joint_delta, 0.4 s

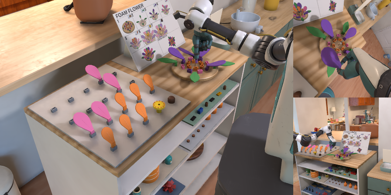R joints 20 53 82 33 -104 76, 397 -594 142, -6 34 -94, 3 -94 -35, 4, tips 15 32 124, 16 59 125, 6 45 63, -10 42 56, -22 42 51. Torso joints 397. Base. Camera 109 551 774, 34 -73 -59, -91 -41 -2

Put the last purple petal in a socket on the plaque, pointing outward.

R495520497532550397496t501508498i501492498m500500500r500500500l501500500 B500500500
